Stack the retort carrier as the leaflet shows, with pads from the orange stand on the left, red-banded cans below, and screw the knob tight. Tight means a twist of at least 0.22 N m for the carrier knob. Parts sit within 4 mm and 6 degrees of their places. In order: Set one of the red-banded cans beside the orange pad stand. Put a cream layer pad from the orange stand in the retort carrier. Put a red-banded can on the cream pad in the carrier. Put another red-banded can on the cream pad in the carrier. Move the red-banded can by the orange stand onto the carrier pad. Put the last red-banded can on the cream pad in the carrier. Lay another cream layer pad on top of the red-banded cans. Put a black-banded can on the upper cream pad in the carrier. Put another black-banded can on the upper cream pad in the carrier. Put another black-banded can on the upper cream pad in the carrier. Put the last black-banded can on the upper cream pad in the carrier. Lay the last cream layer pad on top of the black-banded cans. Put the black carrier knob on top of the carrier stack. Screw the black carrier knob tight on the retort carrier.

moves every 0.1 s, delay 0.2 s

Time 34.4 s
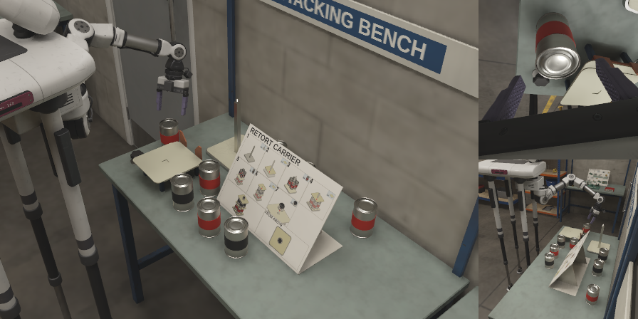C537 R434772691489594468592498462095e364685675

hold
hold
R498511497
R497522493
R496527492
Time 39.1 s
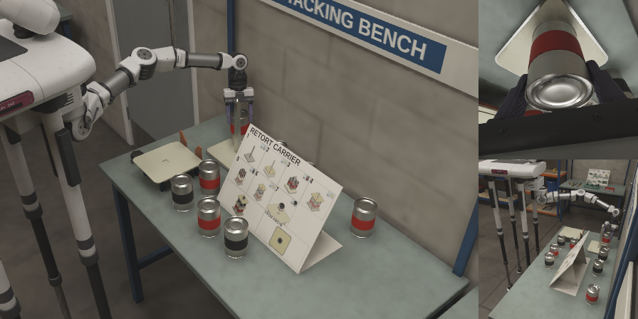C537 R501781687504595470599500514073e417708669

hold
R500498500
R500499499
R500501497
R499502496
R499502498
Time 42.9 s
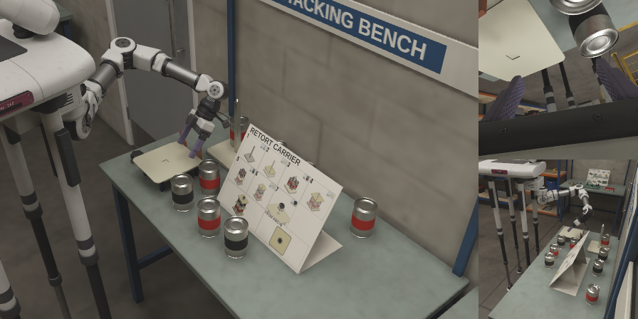C537 R454767621452583472540493409096e403701675

R521507453508517477500
R521504451506515476500
R520501449503513476500
R519498448500511477500
R516499450497509479500
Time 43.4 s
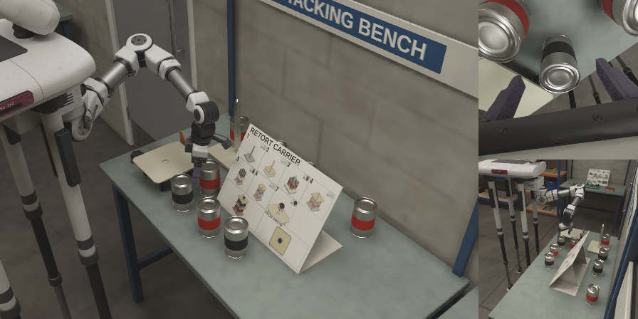C537 R463771599480598500507501400096e420693665

R512501454496508481500
R509504466496506487500
R506507479497503492500
R503506491
R501503497499500499500
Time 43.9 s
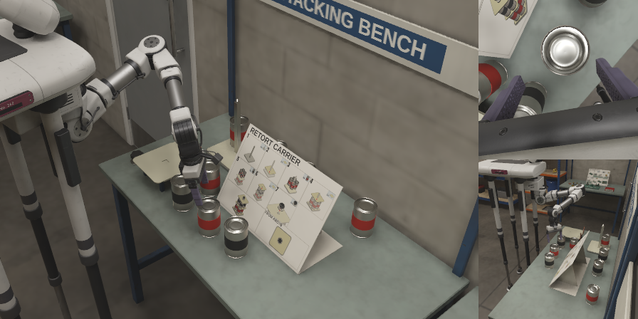C537 R471772572520598498488501401096e432691655

hold
hold
R503511501
R505522501
R507528500
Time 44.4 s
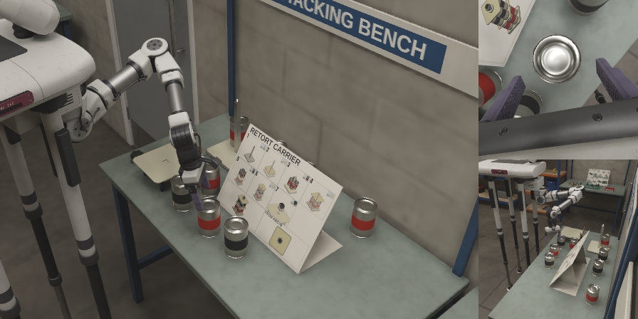C537 R472774569523597496487499401096e433693654

R507529499
R505525499
R504518500
R502510500
R501503500
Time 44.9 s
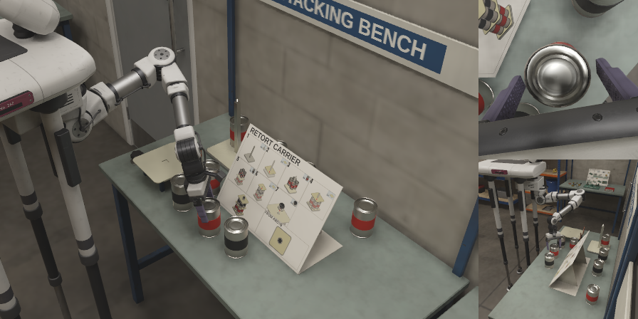C537 R475787569522597496487499401096e438701653

hold
R500499500500500500460
R500500500500500500460
R500500500500500500460
hold
R500500500500500500460
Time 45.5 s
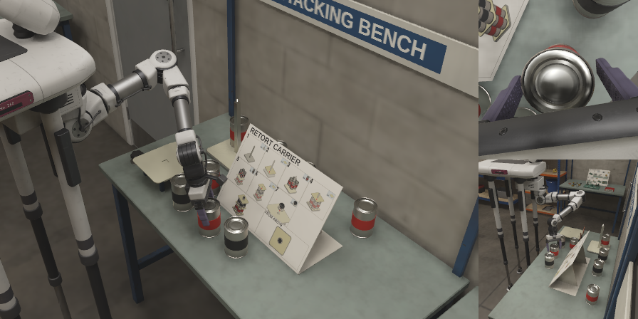C537 R476790569523597496487499401096e438702652

R500500501500500500490
R500500501500500500490
R500500500500500500490
R500500500
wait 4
R500487500
R500472501500499500500
R500460505499493500500
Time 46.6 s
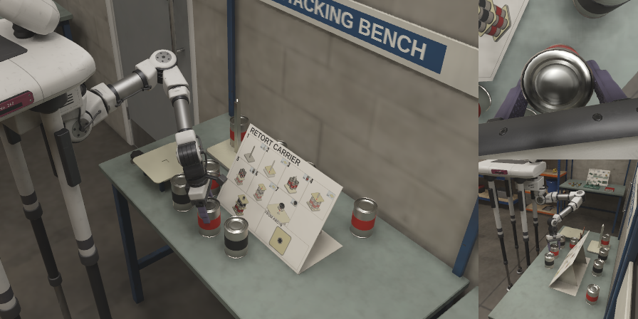C537 R476790569523597496487499401073e438702652

R498454511498486501500
R496454521496480502500
R495459531496475502500
R495466541496472503500
R496472547496471503500
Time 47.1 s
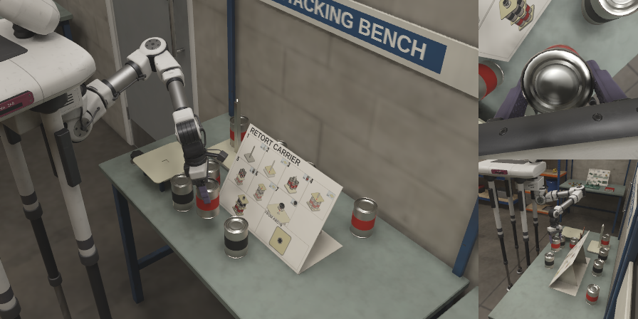C537 R475770574521598497506496400073e430692657

R498478551496469503500
R500483554497468503500
R504486555498468503500e468507517
R508488555498468503500e476516515
R514491553499469503500e484509509
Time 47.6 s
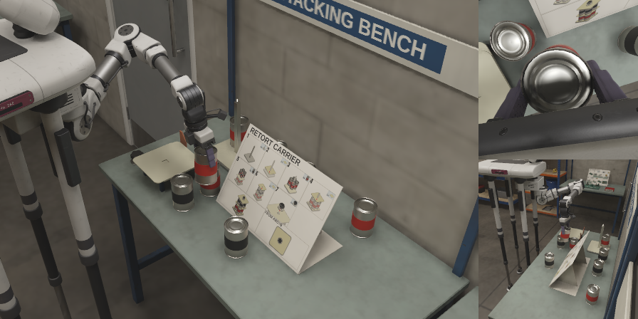C537 R474756599516599500558491419073e408685668

R519492552499469503500
R524493549500469503500
R529495547501469503500
R533498544502471503500
R535500542503472503500
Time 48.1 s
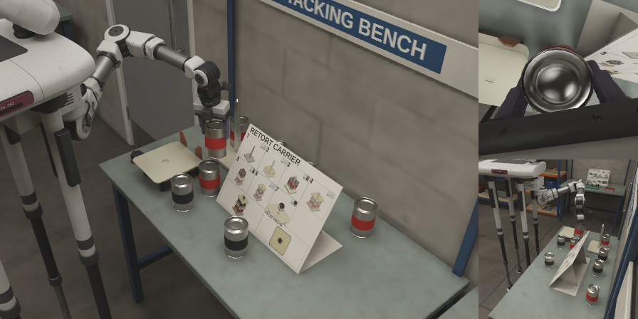C537 R480752625509599505591493460073e401689672

R537502540503473502500
R537504539504474502500
R538508538504475502500
R537513536505477502500
R533521533505479501500
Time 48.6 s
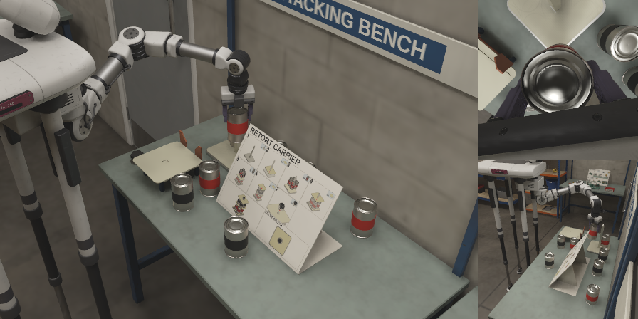C537 R499752648499599510599500513073e415689666

R526528529505482501500
R516536524505484501500
R507540519505486501500
R499539511503491501500
R494535505502496500500
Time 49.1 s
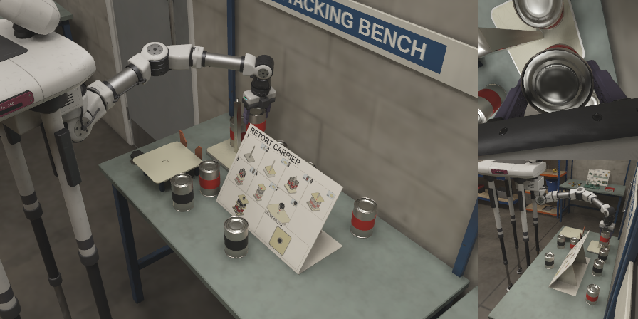C537 R516766668489598516585501553073e432699658

R493528502501499500500
R493520500
R495510500
hold
hold
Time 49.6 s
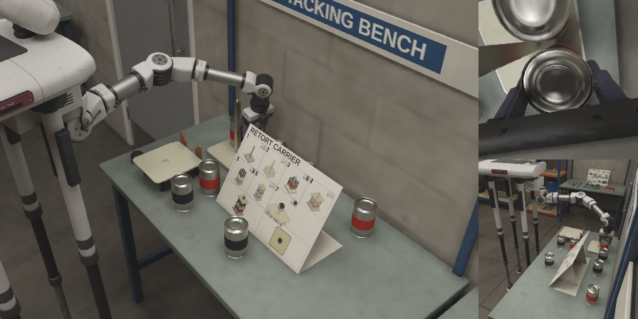C537 R513783671487597518579500561073e433708659

hold
hold
hold
R501498499
hold
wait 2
